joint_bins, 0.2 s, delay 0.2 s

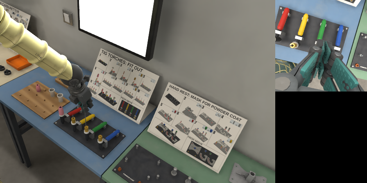R joints 170 9 -23 128 8 -22 -32, 577 -428 245, 31 0 -95, 0 -100 0, 2. Torso joints 622. Base. Camera 21 -1010 1026, 66 39 -64, 57 -81 10

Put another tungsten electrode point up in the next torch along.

127 129 128 129 128 130 128 0 128 128 128 128
